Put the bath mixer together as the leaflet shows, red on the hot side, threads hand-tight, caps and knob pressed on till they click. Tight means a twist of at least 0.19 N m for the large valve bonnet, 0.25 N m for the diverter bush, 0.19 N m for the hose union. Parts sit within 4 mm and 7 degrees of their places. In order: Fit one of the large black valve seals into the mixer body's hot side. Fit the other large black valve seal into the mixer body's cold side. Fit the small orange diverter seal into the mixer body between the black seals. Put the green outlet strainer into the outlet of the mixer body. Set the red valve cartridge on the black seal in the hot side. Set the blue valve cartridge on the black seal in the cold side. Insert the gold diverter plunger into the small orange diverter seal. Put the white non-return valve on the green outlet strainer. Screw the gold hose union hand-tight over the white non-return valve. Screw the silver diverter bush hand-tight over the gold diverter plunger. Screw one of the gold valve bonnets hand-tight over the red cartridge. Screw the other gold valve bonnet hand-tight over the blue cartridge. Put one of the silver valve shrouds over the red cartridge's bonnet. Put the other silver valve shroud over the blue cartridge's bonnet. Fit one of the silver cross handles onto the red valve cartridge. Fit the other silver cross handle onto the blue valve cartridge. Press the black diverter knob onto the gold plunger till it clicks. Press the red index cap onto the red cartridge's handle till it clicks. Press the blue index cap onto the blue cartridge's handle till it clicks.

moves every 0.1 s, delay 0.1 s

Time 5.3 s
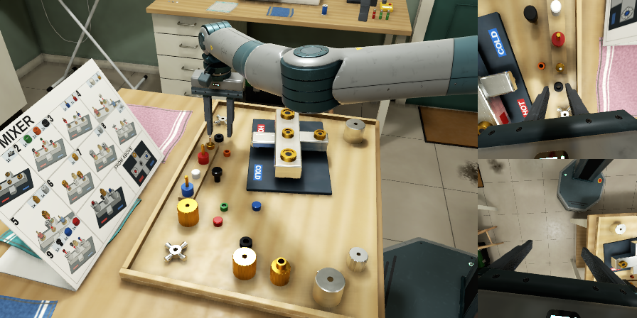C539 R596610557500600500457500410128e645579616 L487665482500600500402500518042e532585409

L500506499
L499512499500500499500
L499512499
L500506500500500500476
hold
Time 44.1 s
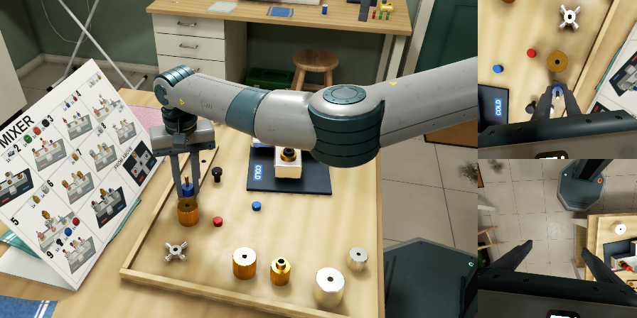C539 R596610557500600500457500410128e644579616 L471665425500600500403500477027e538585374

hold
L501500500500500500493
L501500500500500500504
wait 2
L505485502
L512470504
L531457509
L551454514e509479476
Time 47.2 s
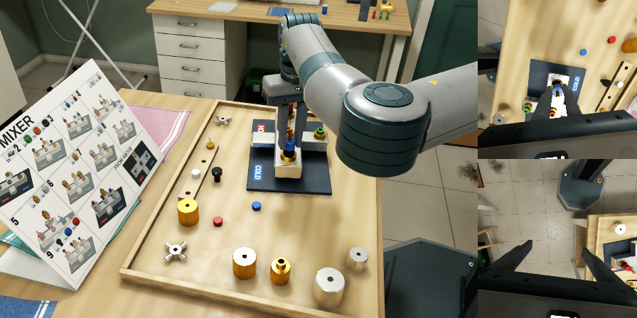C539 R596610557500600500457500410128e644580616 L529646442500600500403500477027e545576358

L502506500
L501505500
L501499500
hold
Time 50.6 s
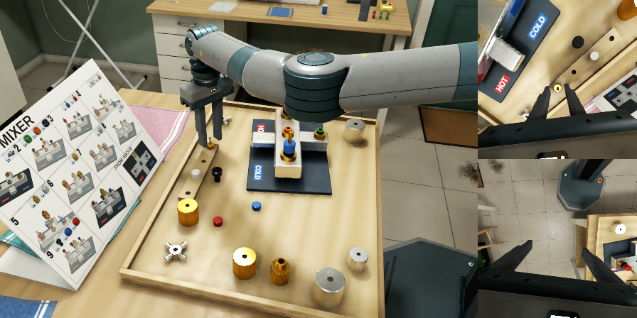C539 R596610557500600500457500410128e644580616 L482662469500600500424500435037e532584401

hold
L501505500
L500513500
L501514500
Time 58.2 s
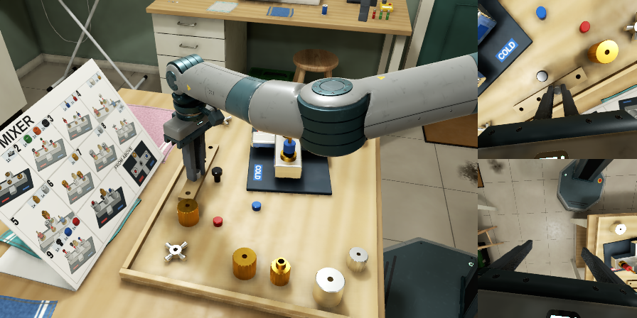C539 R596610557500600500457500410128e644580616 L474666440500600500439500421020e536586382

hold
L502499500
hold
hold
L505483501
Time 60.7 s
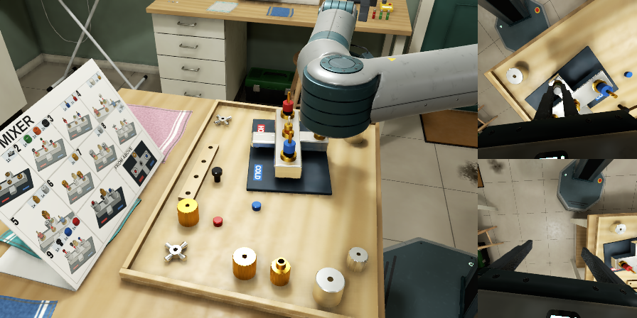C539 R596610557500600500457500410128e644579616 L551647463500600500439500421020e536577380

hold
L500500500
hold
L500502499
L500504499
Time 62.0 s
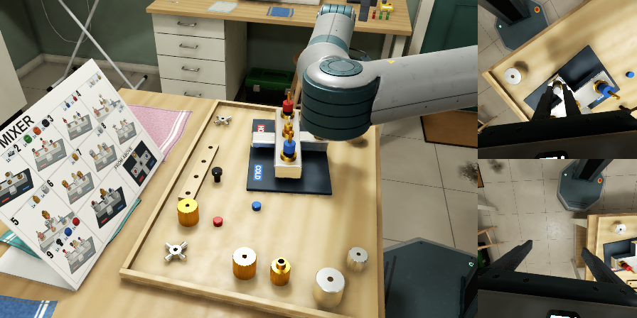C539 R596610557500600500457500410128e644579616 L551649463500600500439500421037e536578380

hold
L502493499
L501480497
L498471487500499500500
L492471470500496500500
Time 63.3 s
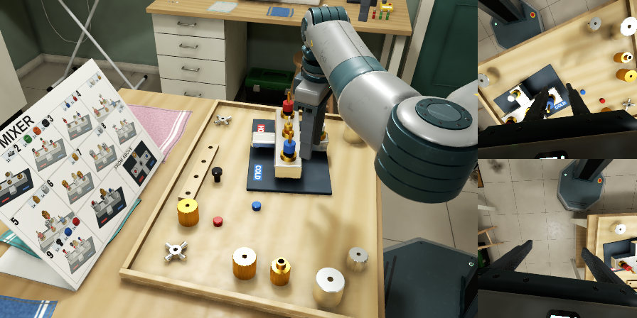C539 R596610557500600500457500410128e644580616 L536638422500600501455501411051e561574337

L481505428499491500503
L480508429500491500500
L480511431500491500500
L479515431499491501500
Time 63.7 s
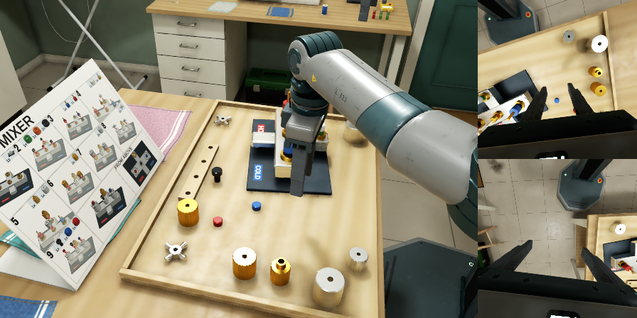C539 R596610557500600500457500410128e644580616 L528641396501600501465501406054e576576323

L480521434499492501500
L482528440499492501500
L487533454499493501500
L494535474
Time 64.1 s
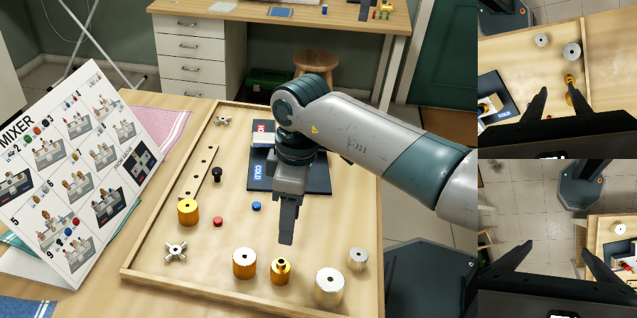C539 R596610557500600500457500410128e644580616 L520649374501600501474501403054e585577317

L499529490
L501516499
hold
L501500501
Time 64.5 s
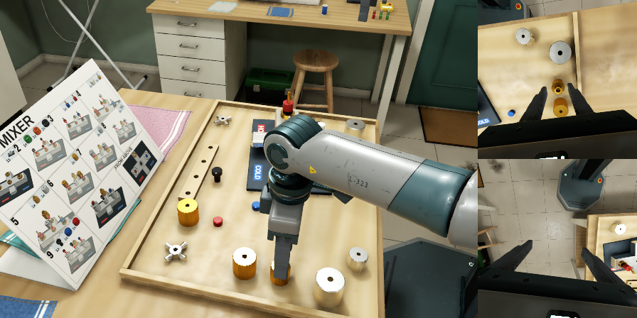C539 R596610557500600500457500410128e644580616 L519658369500600500477500403054e586578317

hold
hold
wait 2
L501498502
hold
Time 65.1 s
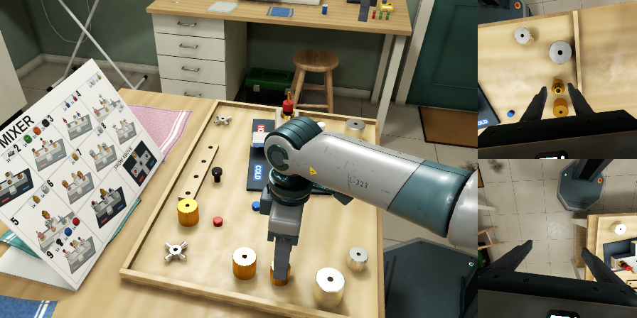C539 R596610557500600500457500410128e644580616 L519659369500600500477500403054e586578317

hold
hold
L501509500
L500520500
L499524500
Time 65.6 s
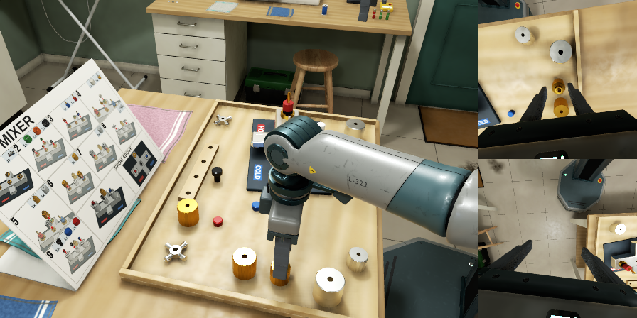C539 R596610557500600500457500410128e644580616 L519660370500600500477500403054e585578318

L499520500
L500512500
L500505500500500500474
hold
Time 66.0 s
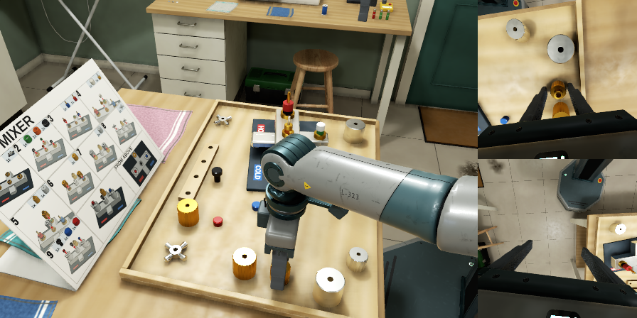C539 R596610557500600500457500410128e644580616 L518667370500600500477500403053e584579318

L501500500
hold
hold
L503484506500497500500
L506469514500493500500
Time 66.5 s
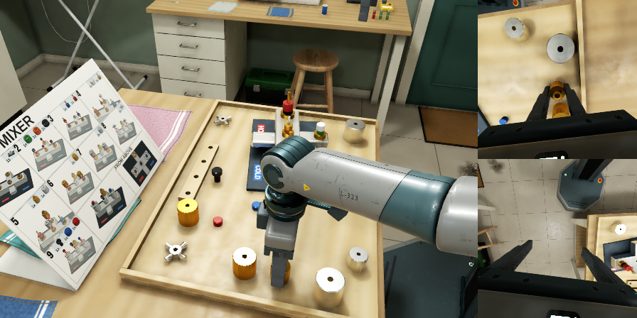C539 R596610557500600500457500410128e644580616 L518667369500600500477500403037e584579319

L512455532500487500500
L519452549500482500500
L524455562500479500500e476495514
Re500499501 L526460567500477500500e469493521
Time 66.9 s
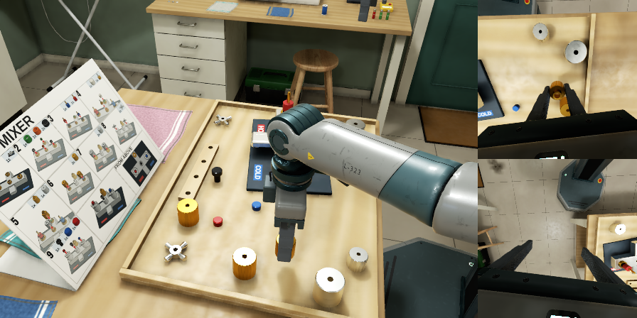C539 R596610557500600500457500410128e644580616 L523653381499600500494500400037e580578321

L525468569500477499500e461494527
Re499501500 L524474570500477499500e457493533
L524477571501477499500
L525478572501477500500
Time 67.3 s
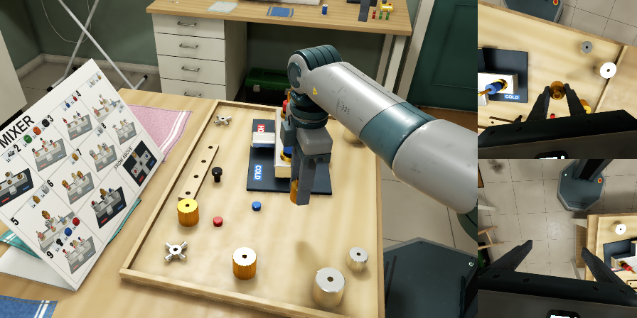C539 R596610557500600500457500410128e644579616 L531642405499600499522500402037e567575331

L526479574501477500500
L527480577501477500500e450489559
L527483577500476499500e451486565
L528486576500476499500
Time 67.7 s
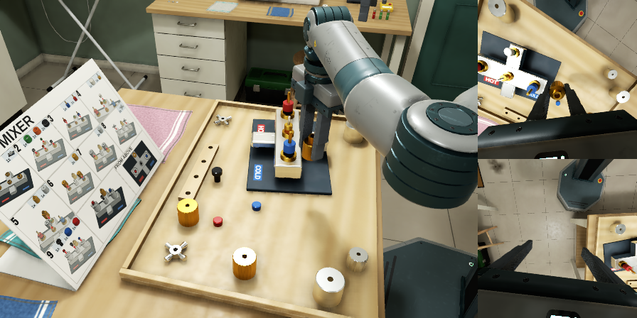C539 R596610557500600500457500410128e644579616 L541635435499600500552500414037e550571351

L528492574501477500500
L527499570501478500500
L521514554501483500500
L515527535501489500500
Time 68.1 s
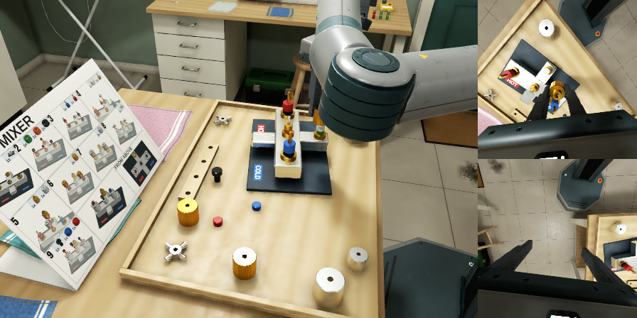C539 R596610557500600500457500410128e644579616 L550634459500600499572500431037e537569376

L508537516501494500500
L502537503
L500526498
hold
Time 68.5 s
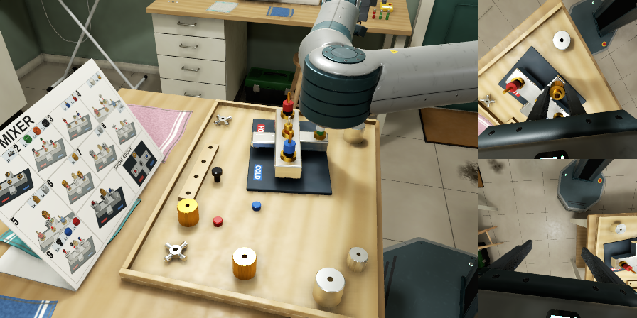C539 R596610557500600500457500410128e644579616 L552647463500600500576500435037e536576380

hold
L501500500
hold
hold
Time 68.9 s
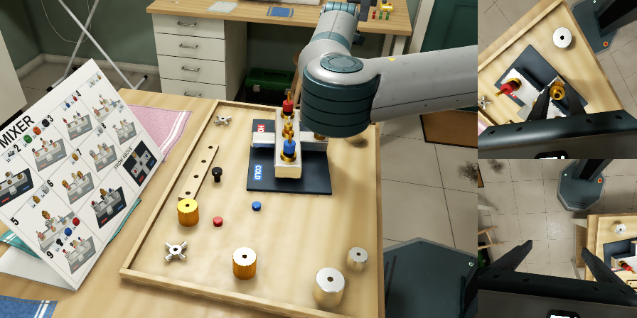C539 R596610557500600500457500410128e644579616 L552648463500600500576500435037e536577380

L499500499
L498501499
L498501499
L499502499
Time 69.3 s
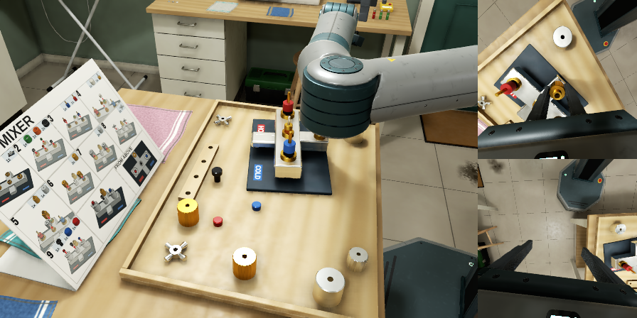C539 R596610557500600500457500410128e644579616 L551648463500600500576500435037e536577380

L499502500
L500503500
L500503501
L501502501
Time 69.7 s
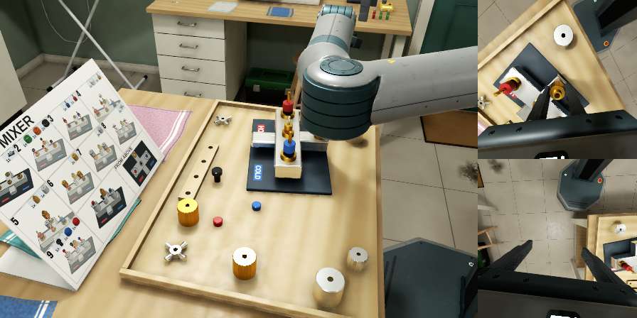C539 R596610557500600500457500410128e644579616 L551650463500600499576499435037e536578380

L501501501
L501499500500500500500
hold
hold
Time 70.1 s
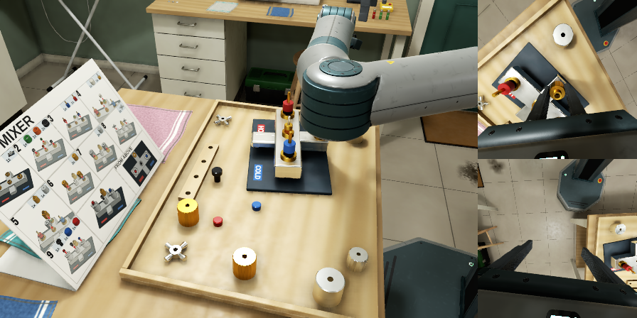C539 R596610557500600500457500410128e644580616 L551650463500600499576500435037e536578380

hold
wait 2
L500499501501524500500
L500499502501547500500
L500499502501564500500
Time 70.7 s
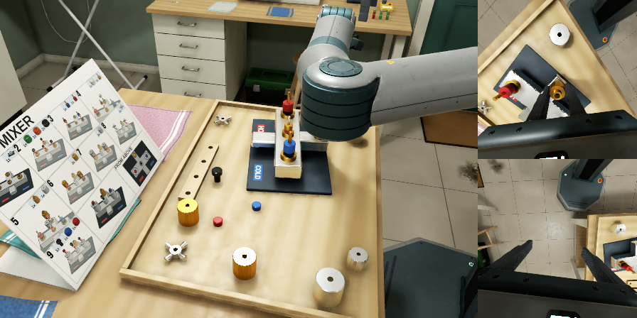C539 R596610557500600500457500410128e644579616 L551650463500600499550500413037e536578380

L501499502501568500500e499497502
L501499502501569500500
L501499502500570500500
L501499502500570500500
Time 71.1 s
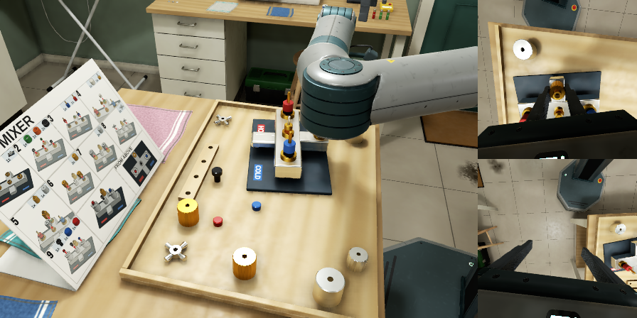C539 R596610557500600500457500410128e644580616 L551650463499600500478500402037e536577380

L501499502500570500500
L501499501500569500500e499498501
L501499501500569500500
L500499501500570500500
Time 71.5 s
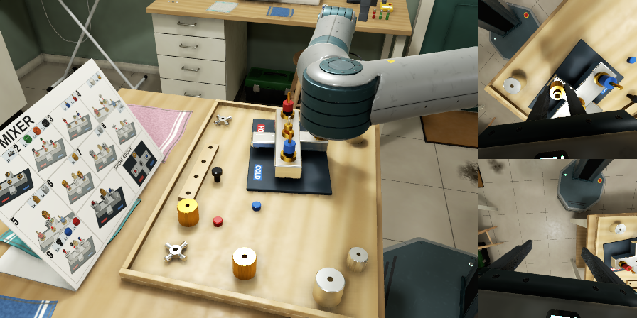C539 R596610557500600500457500410128e644579616 L551650463499600500413500451037e536577380

L500499501500570500500
L500499501500570500500e499499503
L499500501499569500500
L499500501499569500500
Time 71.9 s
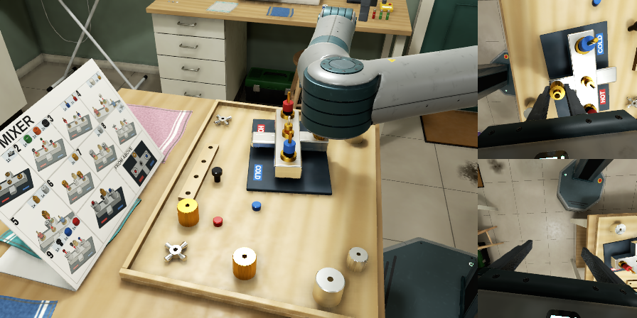C539 R596610557500600500457500410128e644579616 L551650463500600500410500543037e536577380

L499500501500569500500e500496503
L498499501500570500500
L498499501500570501500
L498499501500570501500
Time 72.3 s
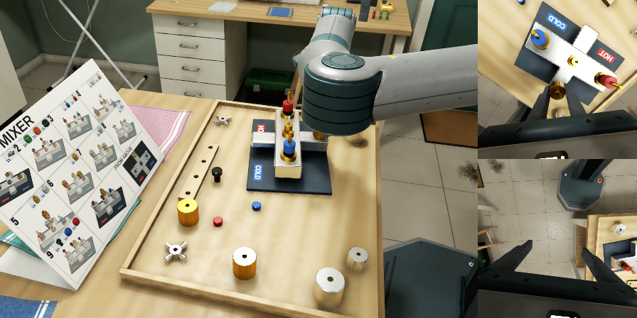C539 R596610557500600500457500410128e644580616 L551650463500600500463500593037e536576380

L498499502500569501500
L498499502500569501500e499499502
L498499502500569501500
L498499502500570501500
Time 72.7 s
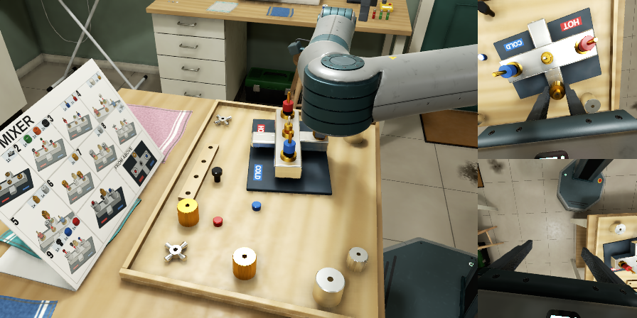C539 R596609557500600500457500410128e644579616 L551650463500600500545500589037e536576380

Re499501500 L498499502500570501500e499497502
L498499503500567501500
L498499503500531501500
L499499503500486501515
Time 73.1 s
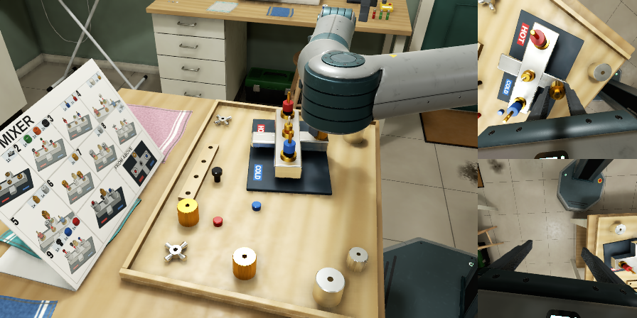C539 R596610557500600500457500410128e644579616 L551650463500600500593500536037e536575380

L499499503500450501512e499500503
L502500501500436500500
L502499499500432500500
L502499498500431500500
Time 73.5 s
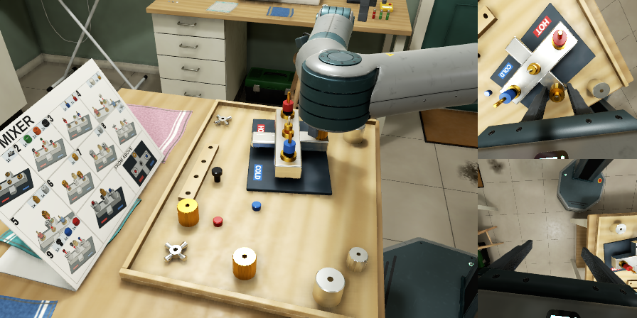C539 R596610557500600500457500410128e644579616 L551650464500600500550500587049e536576381

L502499498500431500500e500501501
L501500499500431500500
L501500500500431501500
L501499500500431500500
